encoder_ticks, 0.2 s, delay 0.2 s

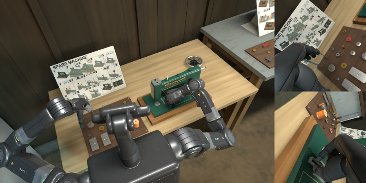R joints 11 48 18 108 -87 89 92, 423 -357 57, 45 9 -89, -3 100 8, 2, tips 15 34 124, 16 58 126, 7 44 67, -10 42 59, -22 41 54. L joints 95 44 -50 132 81 -101 56, 383 121 267, 0 0 -100, -91 42 0, 96, tips 15 12 123, 21 -106 124, 4 -106 125, -13 -107 122, -28 -104 102. Torso joints 205. Base. Camera -244 28 1036, 64 -19 -75, -37 -93 -8
2168,2599,2254,3275,1057,3065,3100,2,15,34,124,16,58,126,7,44,67,-10,42,59,-22,41,54,3124,2553,1477,3549,2971,898,2689,96,15,12,123,21,-106,124,4,-106,125,-13,-107,122,-28,-104,102,205,0,0,2048

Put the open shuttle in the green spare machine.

2163,2597,2255,3274,1055,3063,3094,0,15,39,123,16,52,124,7,44,67,-10,41,59,-22,41,54,3124,2553,1477,3549,2971,898,2689,96,15,12,123,21,-106,124,4,-106,125,-13,-107,122,-28,-104,102,205,0,0,2048
